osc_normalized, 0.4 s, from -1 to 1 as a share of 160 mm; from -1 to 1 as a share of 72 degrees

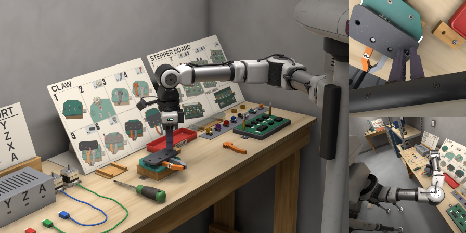R 688 302 78, 0 0 -100, 93 -38 0, 9. Camera -815 1041 796, 84 -42 -35, -46 -89 -3

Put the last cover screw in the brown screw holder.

[0.000, 0.000, 0.021, 0.000, 0.000, 0.000, 1.00]
